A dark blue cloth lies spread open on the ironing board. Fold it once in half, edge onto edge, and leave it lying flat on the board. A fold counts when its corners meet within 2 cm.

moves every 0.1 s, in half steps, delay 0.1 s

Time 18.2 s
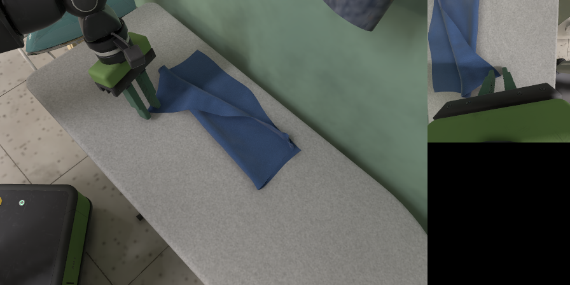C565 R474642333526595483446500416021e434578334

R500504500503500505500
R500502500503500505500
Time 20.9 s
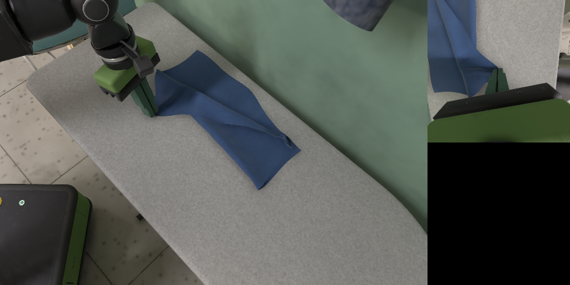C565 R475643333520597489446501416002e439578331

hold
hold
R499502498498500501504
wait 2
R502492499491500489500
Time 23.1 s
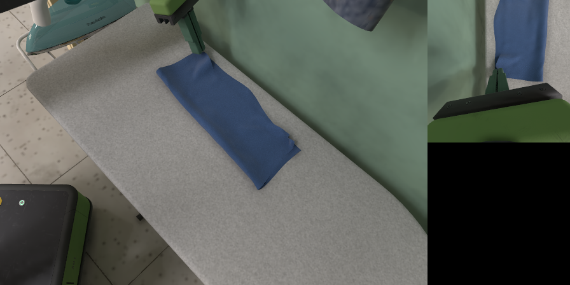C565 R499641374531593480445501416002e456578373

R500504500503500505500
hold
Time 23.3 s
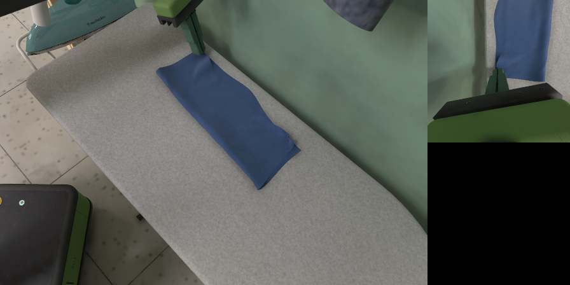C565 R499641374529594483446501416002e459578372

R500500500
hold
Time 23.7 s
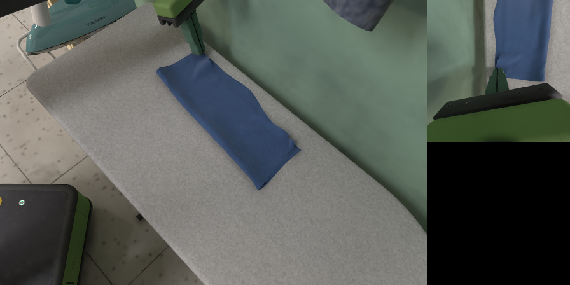C565 R499642374528594482445501416002e459578372

hold
hold
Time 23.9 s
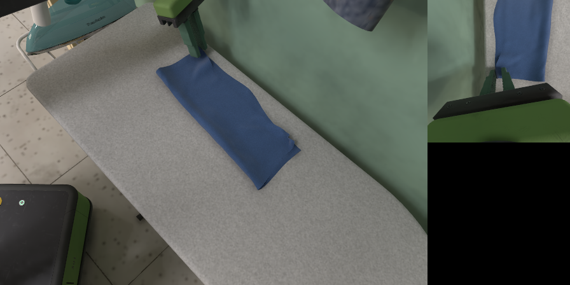C565 R499642374528594483446501416022e459578372

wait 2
R500498500499500498500
R507486492494498486500
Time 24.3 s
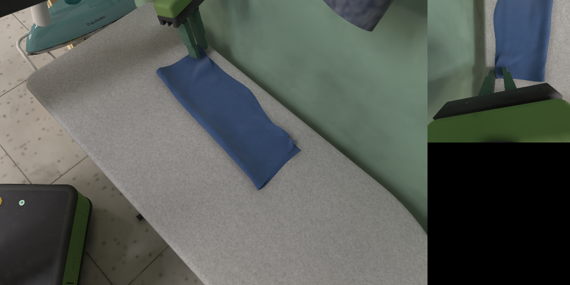C565 R499642374528594483445501416022e459578372

R518472480487496473500
R539460453480494467500
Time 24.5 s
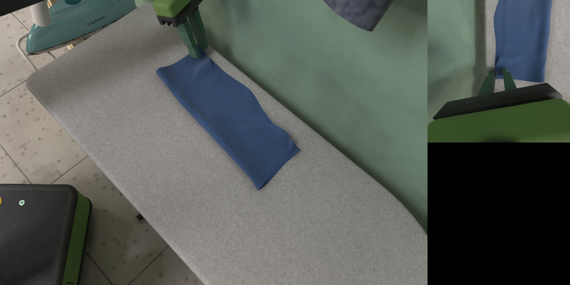C565 R500640373532593481446502416022e458578372

R559456428476490468500
R577460408476488474500
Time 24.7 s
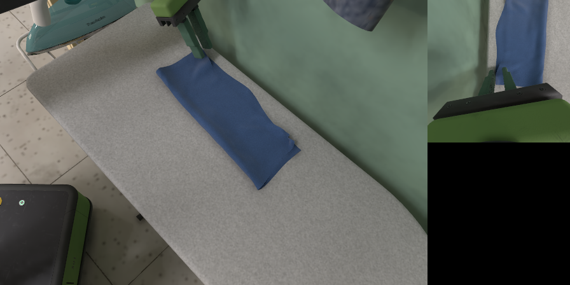C565 R503637369542588476448502415022e455578371

R584466399480488482494
R587474396482488489500
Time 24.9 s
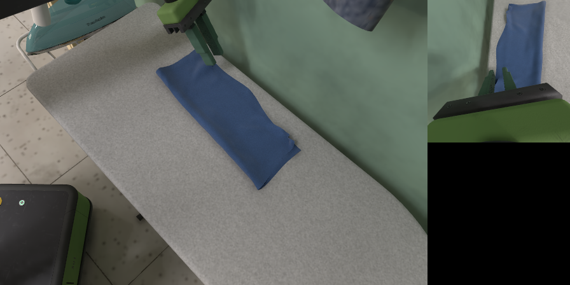C565 R510634361549583472451500413022e455578367

R587482394485488494494
R587490394488488499494
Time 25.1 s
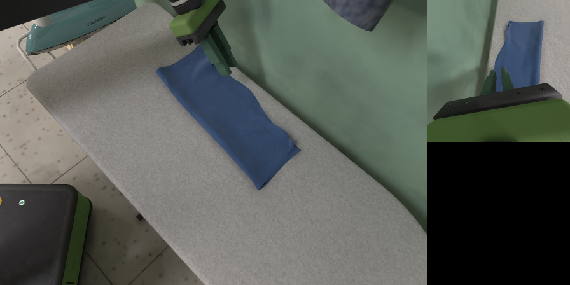C565 R517632352552580470454497411015e459578361

R585496394491488502500
R585504396494488507497
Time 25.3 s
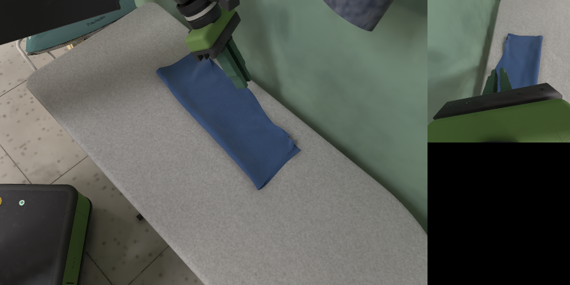C565 R525631342553579469457494410009e465578354

R582512399497488512500
R578524406503490520497
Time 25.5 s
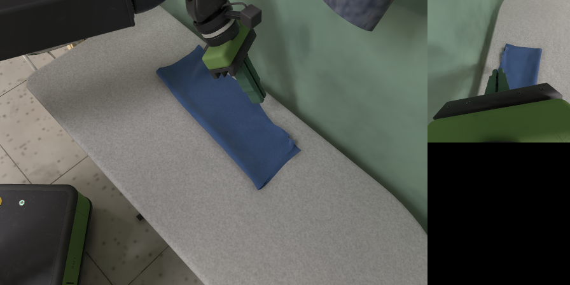C565 R532632333553580470461491408003e472578346

R568532418507490525500
R545532445510494524500
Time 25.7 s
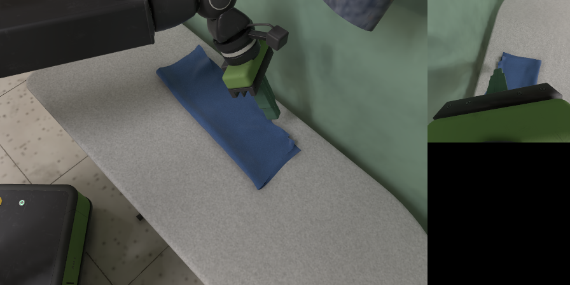C565 R539634325549583472464490407000e480578338

R525524470509496519500
R507514492
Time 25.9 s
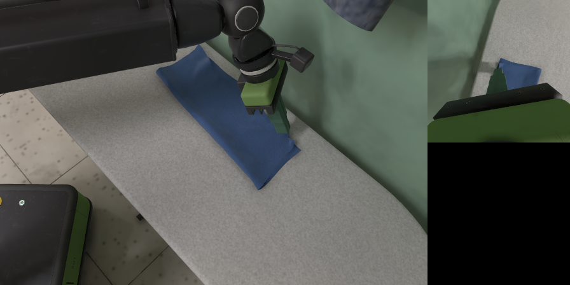C565 R543637320543587476467490406000e489578331

R501506498503500505500
R500502500
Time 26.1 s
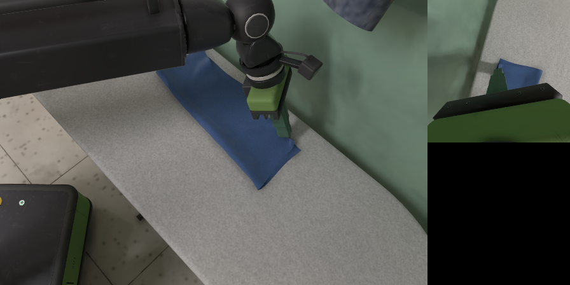C565 R544638320540589477468490406000e492578328

hold
hold
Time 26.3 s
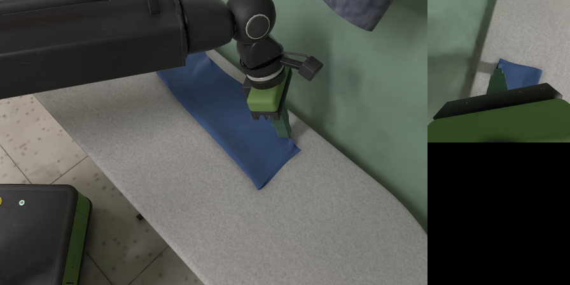C565 R544638320540589477468491406000e493578328

R501502498501500502500
R499504496503500505500
R498508493504500507500
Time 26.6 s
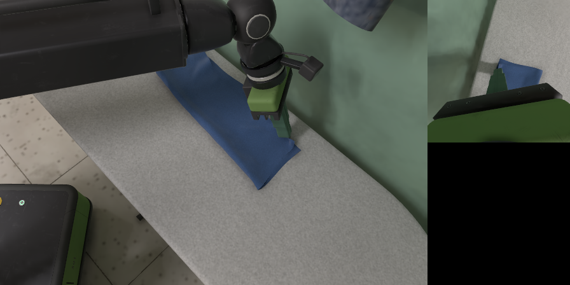C565 R544638320539589477468491406000e493578328

R496510491504500507500
R498510491505500510500
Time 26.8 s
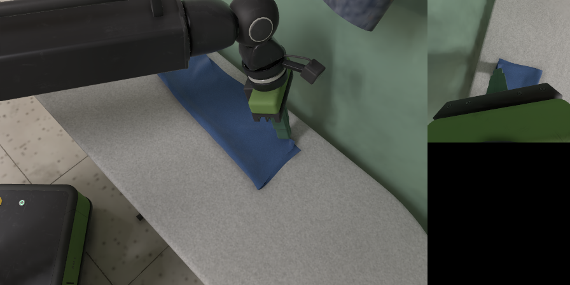C565 R543639319538590478468491406000e494578327

R498510491505500510500
R502510492505500510500
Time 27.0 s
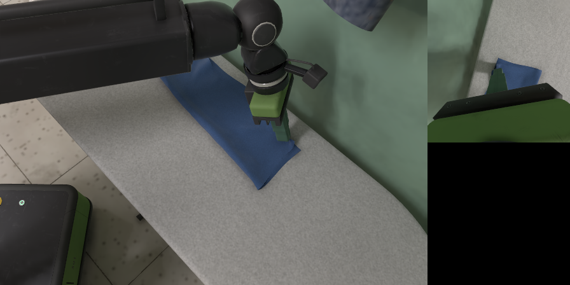C565 R543640318535591480468492406000e495578326

R504510493505500510500
R507508496506500508500
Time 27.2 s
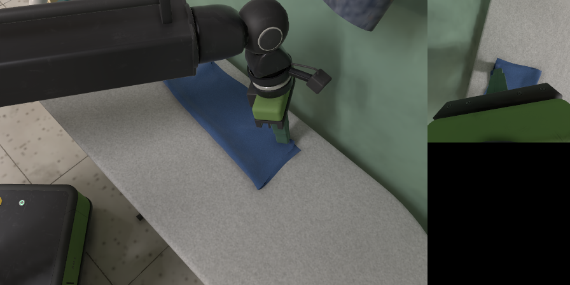C565 R543640317533593481468492406000e497578324

R511506499504500507500
R512502501
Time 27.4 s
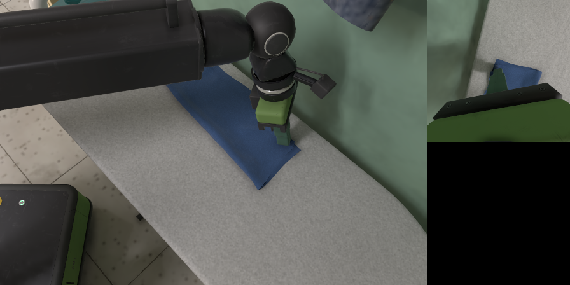C565 R544641317530594483468493405000e499578323

R514502502
R514500502501500502500
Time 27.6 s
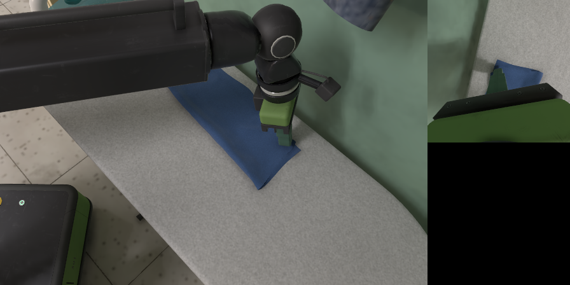C565 R545642317528594484469493405000e501578322

R514502502
R514502502501500502500
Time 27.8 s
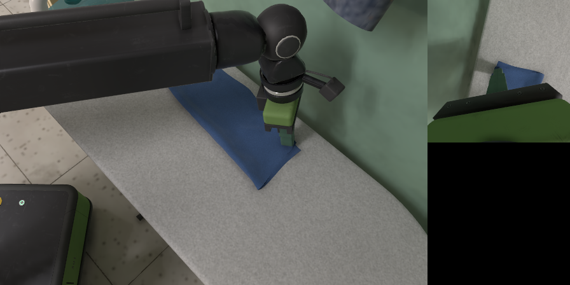C565 R546642317528595484469493405000e503578322

R512502503501500502500
R508502502501500502500
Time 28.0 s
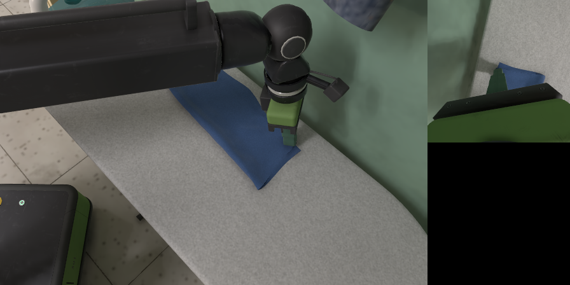C565 R547642317527595484469493405000e505578322

R504502501501500502500
R502502501501500502500
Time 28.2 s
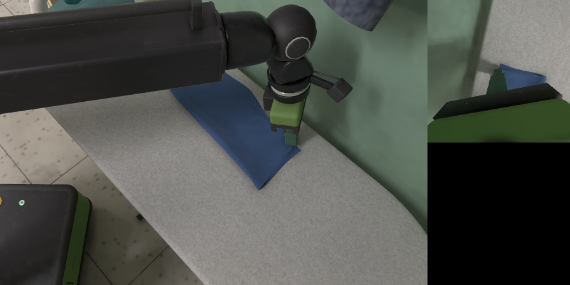C565 R548642317527595485469493405000e506578322

R500502500501500502500
R500502500501500502500
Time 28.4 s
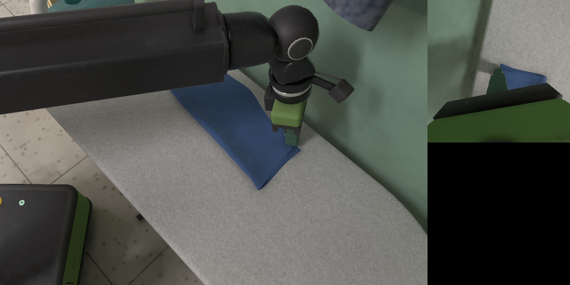C565 R548642317526595485469494405000e507578322

R500500500501500502500
R500500500
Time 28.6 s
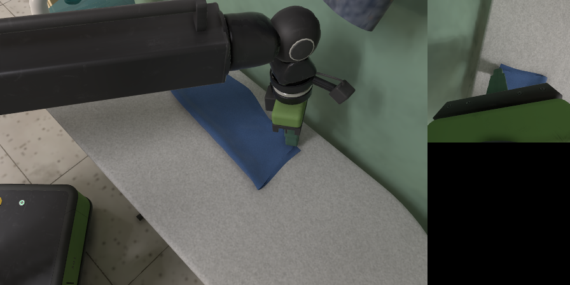C565 R548643317525596485469494405000e507578322

R500502500501500502500
hold
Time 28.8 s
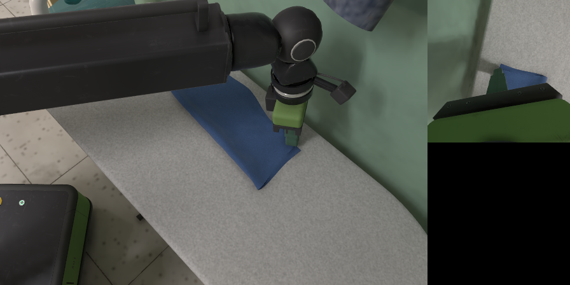C565 R548643317524596486469494405000e508578322

R500502500501500502500
R500502500501500502500
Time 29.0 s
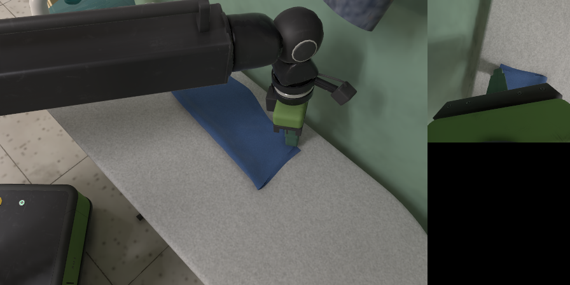C565 R548643317524596486469494405000e508578321

hold
R500500500500500500500
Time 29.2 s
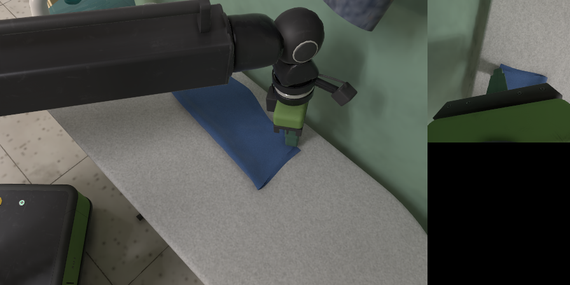C565 R548643317523596486469494405000e508578321

hold
hold
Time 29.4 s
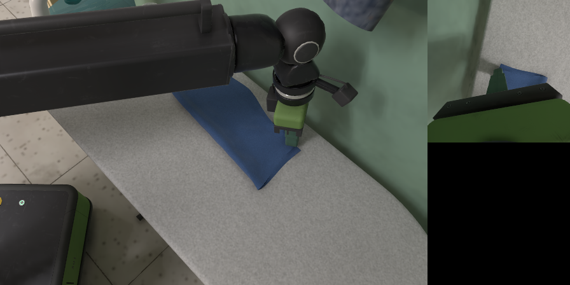C565 R548643317523596487469494405000e509578321

hold
hold
hold
